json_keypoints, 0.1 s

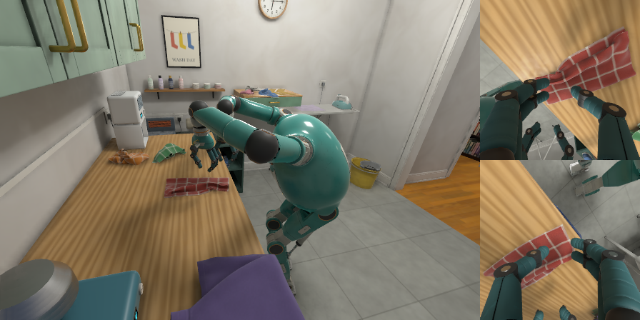R 376 161 987, -3 10 -99, -96 28 6, 33, tips 0 -26 146, 12 24 147, -12 25 147. L 441 290 1012, -3 -8 -100, 96 -27 -1, 32, tips 0 25 146, 12 -24 146, -12 -24 147. Base. Camera 236 1059 1433, 7 -89 -44, -99 -10 3
{"right": {"points": [379.8, 149.0, 1106.1, 401.9, 153.9, 985.3, 350.8, 168.6, 988.3], "thumb": [0.0, -25.6, 145.6], "index": [11.5, 24.3, 147.1], "middle": [-11.5, 25.1, 146.9]}, "left": {"points": [444.9, 300.4, 1131.6, 465.9, 283.1, 1011.9, 415.5, 297.5, 1012.4], "thumb": [0.0, 25.4, 145.6], "index": [11.5, -23.9, 146.5], "middle": [-11.5, -24.5, 146.6]}, "base": [0.0, 0.0, 0.000]}

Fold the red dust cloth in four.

{"right": {"points": [379.5, 149.0, 1100.0, 401.2, 158.3, 979.4, 348.9, 165.7, 982.2], "thumb": [0.0, -25.3, 145.7], "index": [11.5, 24.2, 147.1], "middle": [-11.5, 25.5, 147.0]}, "left": {"points": [416.3, 289.9, 1118.4, 437.2, 273.7, 998.4, 384.8, 281.0, 1000.0], "thumb": [0.0, 26.0, 145.7], "index": [11.5, -24.2, 146.6], "middle": [-11.5, -24.8, 146.7]}, "base": [0.0, 0.1, 0.000]}
